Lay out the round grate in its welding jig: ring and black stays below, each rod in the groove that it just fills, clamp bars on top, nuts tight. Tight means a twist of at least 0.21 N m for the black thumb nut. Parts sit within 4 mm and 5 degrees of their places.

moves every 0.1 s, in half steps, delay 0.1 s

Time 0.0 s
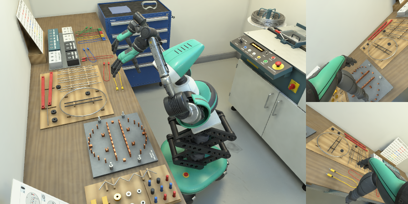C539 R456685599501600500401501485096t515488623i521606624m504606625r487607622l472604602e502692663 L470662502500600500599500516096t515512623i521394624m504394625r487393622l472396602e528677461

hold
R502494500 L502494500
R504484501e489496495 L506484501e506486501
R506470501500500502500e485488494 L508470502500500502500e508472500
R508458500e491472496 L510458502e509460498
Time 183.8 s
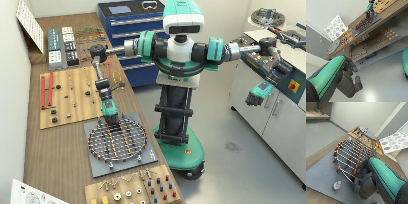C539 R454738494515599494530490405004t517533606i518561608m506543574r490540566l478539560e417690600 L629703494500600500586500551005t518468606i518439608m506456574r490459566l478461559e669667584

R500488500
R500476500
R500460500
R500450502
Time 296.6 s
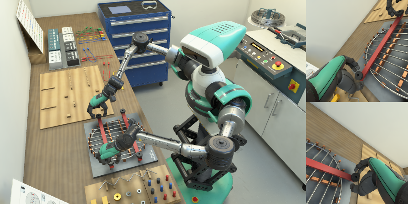C539 R431728498500600500405500470039t515519624i524573625m506574625r490541564l479539558e483663585 L457727421501600500600499506039t515480625i524426625m507426625r490460563l479461557e560674392

R496500501500404500500r500500502 L498500500498404500500r500500502l500500502
R496498501498412500500l500500501e506520526 L496498499500410500500r500500502
R498498501498418500500 L498498500500416500500
R498496500498418501500 L500500500498416500500
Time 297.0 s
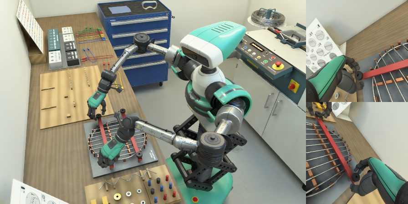C539 R431728498500600501438501422039t515519624i524573625m506574625r490541566l479539559e485667591 L456727421500600501579500561039t515480625i524426625m507426625r490460565l478461559e554674395

R498500500500416500500e485566484 L502502500499416498500e436492547
R496500499500412498500t500503500i500497500m500497500e479574464 L500500500499412498500t500497500i500503500m500503500e434488555
R498504501500404498500t500505500i500498500m500498500 L498500500499402498500t500495499i500502500m500502499
R500500500500394498500t500501500i500500501m500499500 L500500500500394498500t500499500i500501500m500501500e427506575
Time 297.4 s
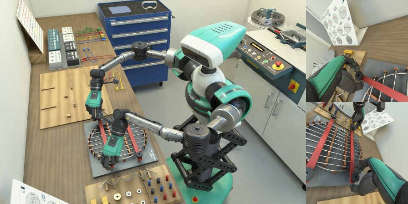C539 R430728498500600501506501400035t515522624i524571625m506572625r490541566l479539559e481681584 L456727421499600500518500598035t516478624i524428625m507428625r490460566l478461559e537672408

R500498498500390500500t500504500i500496500m500495500 L503502503501390496500t499495500i500504500m500505500e430492589
R503498497500404500500t500509500i500490500m500490500 L504500501501402496500t499491500i500510500m500510500e443482585
R504500499500444498500t500504499i500497499m500498499 L501496502500444498500t500496500i500502500m500502500
Rt501510498i499495499m500497499r500500498l500501498 L501496502500482500500t501491498i500504499m500503499r500499498l501500498
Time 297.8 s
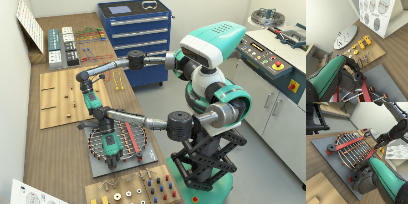C539 R430728498500600499563500422025t515527625i524566626m506566626r490541566l479539559e477682567 L456727421500600500457500590025t514474625i524434626m507434625r490460566l478461559e528671421

R502498500t501514496i499495498m500496498r500500497l501500497 Lt502486496i499504498m499504498r500500497
R502498499502500500500i499493498m500494498 Lt502486496l501500497
R500498498502512500500t501514496i499493498m500493498r500500497l501500497 L500498498498514500500t502485496i499508498m500506498r500500497
R500498500500554500500r500500497 L500498498500554500500r500500497l501500498e527478463
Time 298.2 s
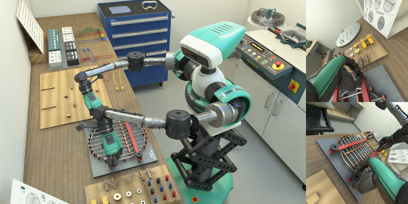C539 R430728498500600500565500424022t515529624i523565625m506566625r490541563l479539557e477682563 L456727422500600500455500589022t515471624i523434625m506434625r490460563l479461557e526671423

R500498500500592500500l500500498 L502498499500592500500t501486496l500500498
R500498500498608500500r500500497l500500498 L502498499500608500500r500500497l500500498
R500498500498608500500l500500498e527480597 L500498498500608500500t501485496l500500498e569482426
R500498500498600501500 L500498498500600500500r500499497l500499498
